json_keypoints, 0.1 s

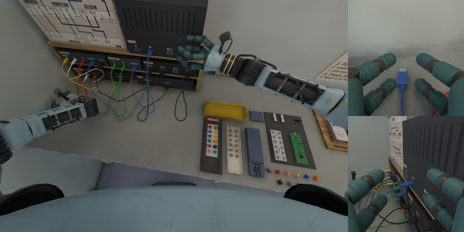R 555 -38 1109, 47 88 3, 88 -47 0, 49, tips 19 -33 131, 19 33 131, -19 33 131, -19 -33 131. L 519 546 854, 36 88 -31, 93 -38 0, 23, tips 19 20 131, 19 -19 131, -19 -20 131, -19 20 131. Base. Head 0 60. Camera 120 1 1416, 49 0 -87, 0 -100 0
{"right": {"points": [499.1, -143.8, 1104.6, 524.9, -21.7, 1108.7, 586.0, -54.2, 1108.6], "thumb": [18.6, -32.9, 131.2], "index": [18.6, 32.5, 131.0], "middle": [-18.6, 32.7, 131.2], "ring": [-18.6, -32.6, 130.9]}, "left": {"points": [476.5, 439.8, 891.5, 539.2, 537.5, 854.3, 499.5, 553.6, 854.3], "thumb": [18.5, 19.6, 131.3], "index": [18.6, -19.5, 130.8], "middle": [-18.6, -20.2, 130.8], "ring": [-18.6, 19.6, 131.1]}, "base": [0.0, 0.0, 0.000], "head": [0.001, 1.052]}

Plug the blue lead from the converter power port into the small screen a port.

{"right": {"points": [498.7, -143.8, 1104.8, 524.4, -21.6, 1108.8, 585.7, -54.3, 1108.8], "thumb": [18.6, -32.6, 131.2], "index": [18.6, 32.0, 131.0], "middle": [-18.6, 32.4, 131.2], "ring": [-18.6, -32.5, 130.9]}, "left": {"points": [477.4, 441.2, 890.6, 540.1, 538.9, 853.4, 500.5, 554.9, 853.3], "thumb": [18.5, 19.7, 131.4], "index": [18.6, -19.4, 130.6], "middle": [-18.6, -19.8, 130.9], "ring": [-18.6, 19.9, 130.7]}, "base": [0.1, -0.1, 0.000]}
